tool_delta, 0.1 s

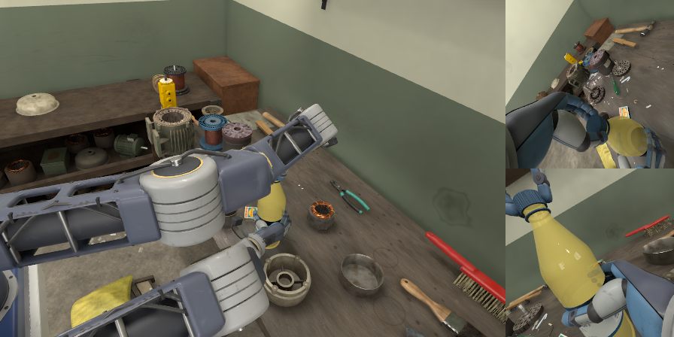R 88 663 650, -3 18 98, 100 -4 4, 68, tips 15 -1 105, 17 79 105, 4 79 105, -11 80 102. L 88 510 652, -1 100 0, 57 0 -82, 25, tips 12 -18 104, 20 -55 105, 4 -56 105, -8 -36 47. Camera 768, 3 61 79, 100 -6 0

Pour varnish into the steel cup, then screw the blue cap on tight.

R500500500500500500485t498538496i500479500m500486499r500494501 L500500502500500513485t504465486i498516494m500518492r500500500
